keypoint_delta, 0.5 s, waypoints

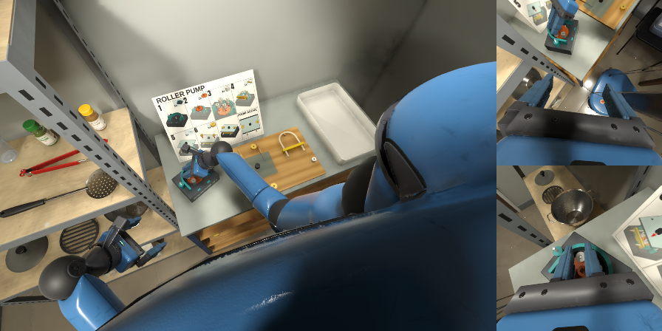R -249 820 405, -71 70 0, 0 0 100, 22. L -282 657 129, 27 82 51, 75 15 -64, 94. Camera 912, 0 88 47, 100 0 0

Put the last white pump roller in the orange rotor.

R573471508494501525515501544 L500500500
